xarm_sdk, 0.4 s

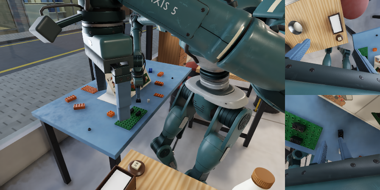R 183 -331 72, 0 0 -100, -37 -93 0, 30. L 512 169 410, 0 0 -100, 0 -100 0, 110. Base. Camera 598 439 575, -44 -75 -50, -87 50 0
right.set_servo_cartesian([183.3, -331.2, 72.4, 179.9, -0.2, -21.6])
right.set_gripper_position(236)
left.set_servo_cartesian([512.0, 168.6, 409.9, 180.0, 0.0, 0.0])
left.set_gripper_position(850)
base.move(0.0, 0.0, 0.0)

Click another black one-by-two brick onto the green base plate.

right.set_servo_cartesian([173.8, -346.5, 58.5, 180.1, -0.2, -29.5])
right.set_gripper_position(267)
left.set_servo_cartesian([512.1, 168.4, 409.6, 180.0, 0.0, 0.0])
base.move(-0.2, 0.1, 0.0)
